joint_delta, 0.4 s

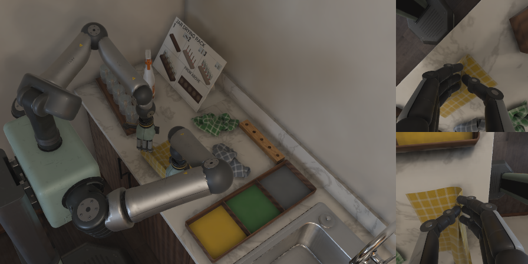R joints 111 26 -120 118 -64 9 -1, 439 -115 997, -2 -1 -100, -100 0 2, 0, tips 0 -12 145, 23 0 145, 0 6 148, -23 0 146. L joints 112 27 -120 120 -64 8 44, 440 119 1002, 0 0 -100, 71 71 0, 0, tips 0 8 143, 23 -7 146, 0 -10 146, -23 -9 146. Torso joints 811. Base. Camera -61 -775 2320, 42 49 -76, 81 -59 8

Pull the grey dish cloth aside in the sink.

R489491492456504505469500t500507497i500500500m500492497r500499499 L499486480451514513465501t500498499i500500500m500503499r500502499 B500500500
